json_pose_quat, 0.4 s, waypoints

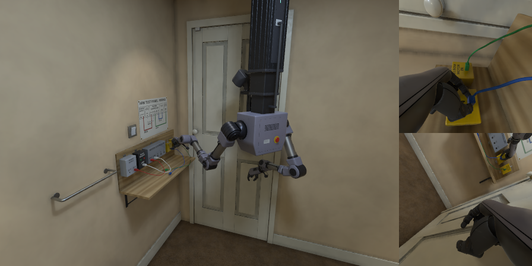R 300 -230 677, 38 -19 -90, 63 77 11, 15, tips 14 25 124, 22 67 126, 5 43 74, -11 40 66, -27 38 59. L 708 355 957, 53 55 -65, -82 54 -20, 3, tips 15 -33 124, 21 -58 126, 5 -45 63, -12 -43 55, -28 -40 51. Base. Camera -991 1017 1532, 85 -47 -24, -49 -87 0
{"right": {"position": [0.300, -0.230, 0.677], "rotation": [0.218, 0.338, 0.915, -0.022], "gripper": 0.015, "thumb": [0.014, 0.025, 0.124], "index": [0.022, 0.067, 0.126], "middle": [0.005, 0.043, 0.074], "ring": [-0.011, 0.040, 0.066], "little": [-0.027, 0.038, 0.059]}, "left": {"position": [0.708, 0.355, 0.957], "rotation": [0.404, -0.465, 0.780, 0.112], "gripper": 0.003, "thumb": [0.015, -0.033, 0.124], "index": [0.021, -0.058, 0.126], "middle": [0.005, -0.045, 0.063], "ring": [-0.012, -0.043, 0.055], "little": [-0.028, -0.040, 0.051]}, "base": [0.000, 0.000, 0.000]}

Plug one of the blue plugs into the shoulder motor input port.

{"right": {"index": [0.023, 0.068, 0.126]}, "left": {"position": [0.710, 0.356, 0.957], "rotation": [0.405, -0.465, 0.779, 0.112], "gripper": 0.000, "thumb": [0.017, -0.047, 0.119], "index": [0.020, -0.042, 0.120], "middle": [0.005, -0.044, 0.063], "ring": [-0.012, -0.043, 0.056]}}
